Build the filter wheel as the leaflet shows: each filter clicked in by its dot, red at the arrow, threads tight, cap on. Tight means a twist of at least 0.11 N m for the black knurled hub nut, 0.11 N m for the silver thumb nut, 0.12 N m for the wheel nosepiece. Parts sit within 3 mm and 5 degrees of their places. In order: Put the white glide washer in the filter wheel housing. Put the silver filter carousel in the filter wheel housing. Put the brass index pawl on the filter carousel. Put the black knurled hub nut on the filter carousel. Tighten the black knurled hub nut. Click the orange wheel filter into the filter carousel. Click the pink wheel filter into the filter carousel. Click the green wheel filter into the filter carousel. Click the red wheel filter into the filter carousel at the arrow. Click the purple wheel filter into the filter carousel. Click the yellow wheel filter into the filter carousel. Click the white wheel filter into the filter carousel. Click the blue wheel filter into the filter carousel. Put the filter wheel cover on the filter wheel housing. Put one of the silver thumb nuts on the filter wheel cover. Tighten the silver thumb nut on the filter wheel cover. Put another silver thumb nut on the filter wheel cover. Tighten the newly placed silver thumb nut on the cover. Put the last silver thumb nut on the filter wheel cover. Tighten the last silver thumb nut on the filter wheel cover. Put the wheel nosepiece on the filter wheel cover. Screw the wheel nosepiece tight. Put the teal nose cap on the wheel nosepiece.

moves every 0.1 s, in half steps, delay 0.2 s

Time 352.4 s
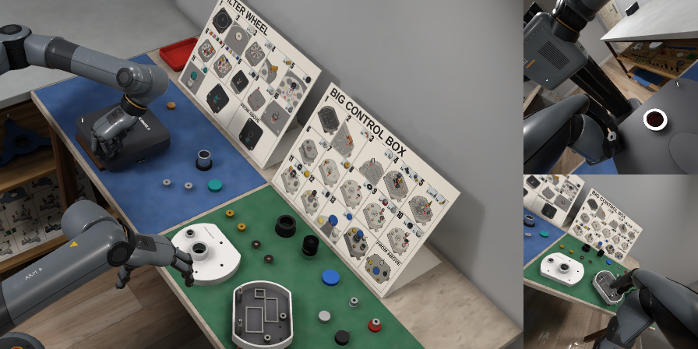C545 R470777451500600499594500534096t517487622i529606623m506607625r482607621e389734377 L430813571501600500588499547011t516468624i525439625m506441624r486458556e371766607

L500500500500520500500t501491497i500505498m500503499e509480493
Re500502500 Lt501492498m500502500e501492498
Lm500503499
hold
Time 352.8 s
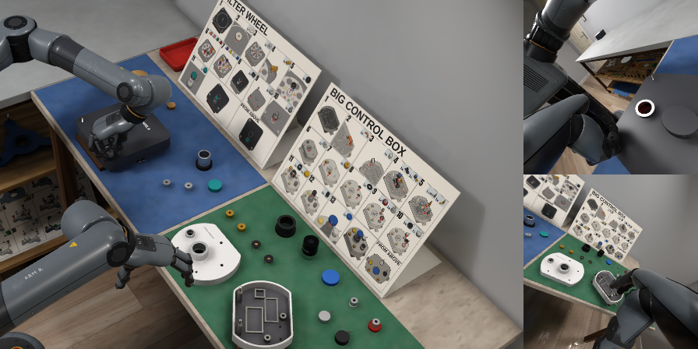C545 R470777451501600499594500534096t517487622i529606623m506607625r482607621e389735377 L430813571501600500598499520012t517468623i525438624m506441624r486458556e375759605

Lt501493498i500504499m500503499
Lt500496499i500502500m500501500
Lt500499500i500499500m500499500
Lt500501500i500499500m500499500
Lt500502500i500498500m500498500
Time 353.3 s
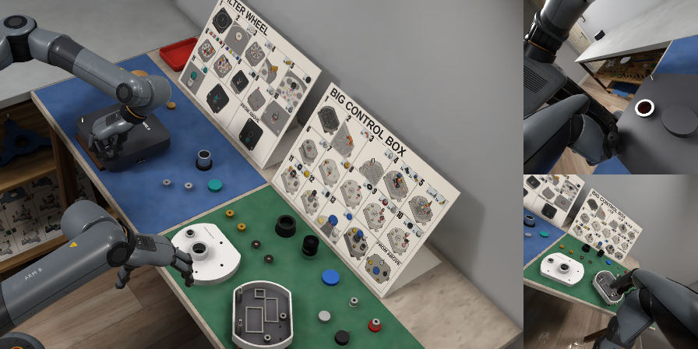C545 R470777451500600499594500534096t517487622i529606623m506607625r482607621e389734377 L430813571501600500598499520013t517468624i525438625m506440625r486458556e374759605

Lt500502500i500498500m500497500
Lt500504500i500496500m500496500
Lt500505500i500495500m500493500r500501505
Li500497500r500503506
Lr500502507
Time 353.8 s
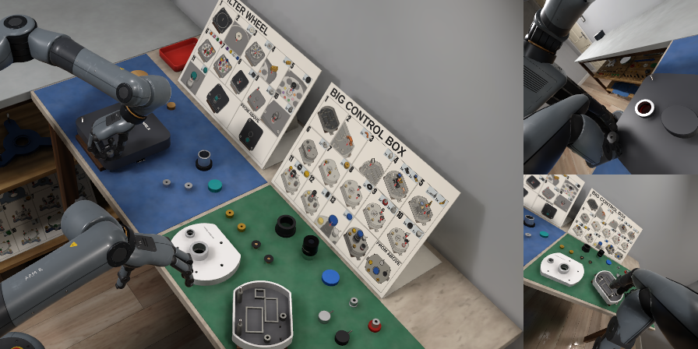C545 R470777452501600499594500534096t517487622i529606623m506607625r482607621e389734377 L430813571501600500598499520021t517472624i525434625m506436624r486458556e374759605

Lr500501506
L500498500500492500500e498490501
L498498501500480500500e493488504
L498500501500462500500e484490509
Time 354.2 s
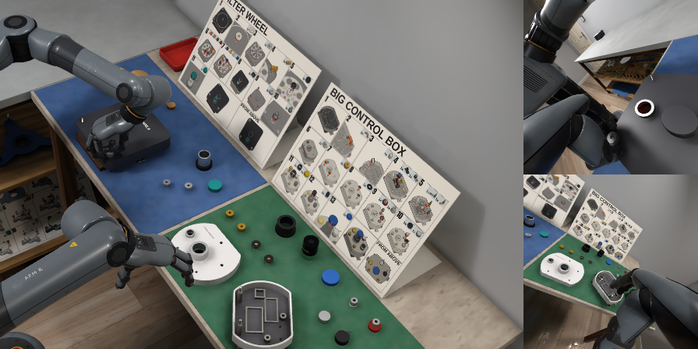C545 R470777452501600499594500534096t517487622i529606623m506607625r482607621e389734377 L430813571501600500598499520027t517475624i525432625m506431625r487460565e374759605

Re500496500 L498500501500446500500
L499498502500430500500
L499500502500418500500
L498502501498412501500
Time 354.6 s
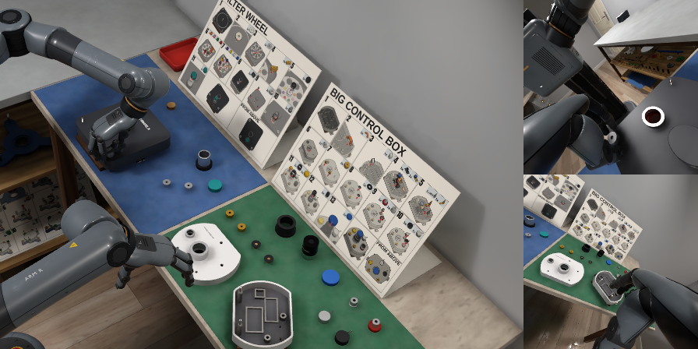C545 R470777452501600499594500534096t517487622i529606623m506607625r482607621e389735377 L430813571501600501586499551027t517475624i525432625m506431625r487460566e371757607

L500500500498408499500
L500500500499410498500
L498498501499410498500
L498498501500410500500e419472516
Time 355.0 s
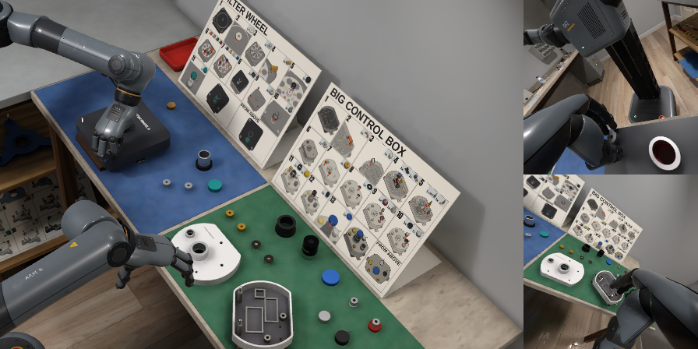C545 R470777452500600499594500534096t517487622i529606623m506607625r482607621e389734377 L429813572500600501536499593027t517475624i525432625m506431625r487460566e360755612

L498500501500410500500e422466509
L498502501499410498500
L498502499499410498500
L498500499499412498500
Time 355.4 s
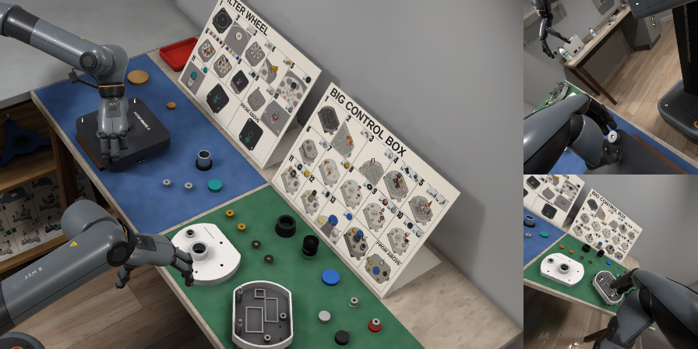C545 R470777452500600499594500534096t517487622i529606623m506607625r482607621e389734377 L429813572499600502469498595027t517475624i525432625m506431625r487460566e343750616

L498502499499418498500i500499500
L497502497499422498500
L499500496499424498500
L501498496501430498500
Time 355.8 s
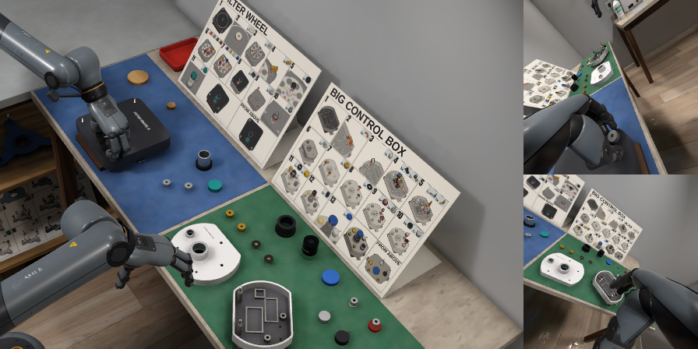C545 R470777452500600499594500534096t517487622i529606623m506607625r482607621e389734377 L428813572498600501418498557028t517475624i526431625m506431625r487460566e330745615

L499500496501448498500
L499500496499470498500
L500500500500480500500
L502502499500482500500e505516503
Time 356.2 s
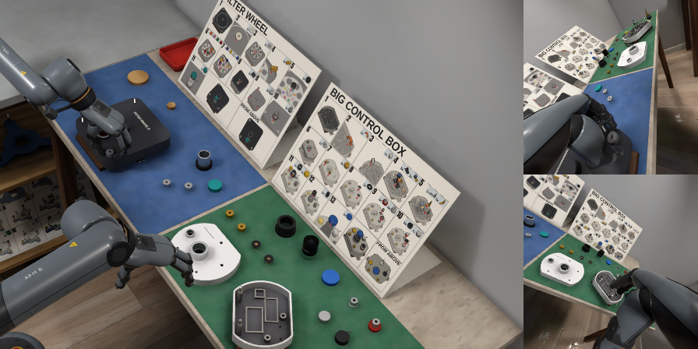C545 R470777451500600499594500534096t517487622i529606623m506607625r482607621e389734377 L428813571499600500401499516028t517475624i526431625m506431625r487460566e325746615

L501502498502484499500e504540507
L499500498502482499500e501560510
L498500501500482500500e498568509
L498500501500482500500e502572506
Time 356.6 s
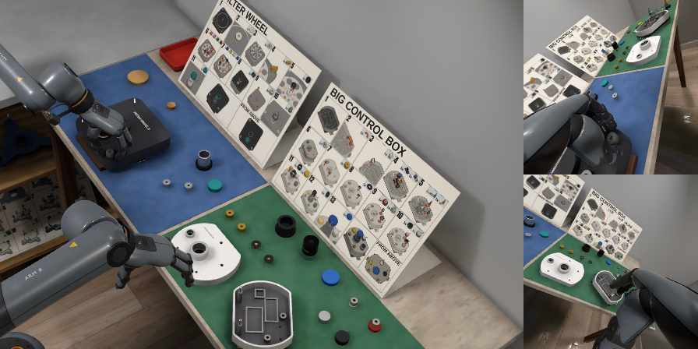C545 R470777451501600499594500534096t517487622i529606623m506607625r482607621e389734377 L428813571499600501400499503028t517475624i526431625m506431625r487460566e326750616

L500500500500482500500e507570502
L502500499500476500500e512588499
L500500500500456500500e532622487
L500498500500438500500e551608482
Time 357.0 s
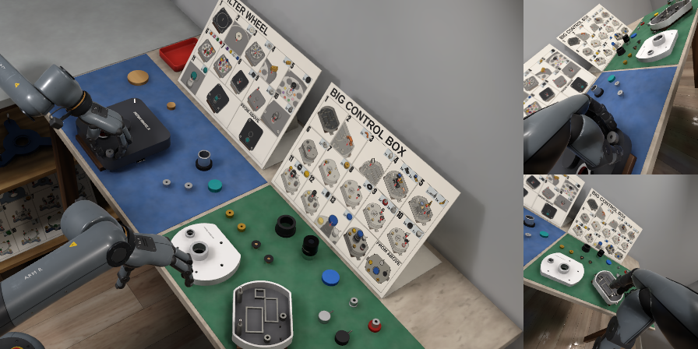C545 R470777451500600499594500534096t517487622i529606623m506607625r482607621e389734377 L428813571499600500401499488028t517475624i526431625m506431625r487460566e326765617

L500500500502432499500e564568482
L502500499502436501500
L501498498502448501500
L501498498502462501500
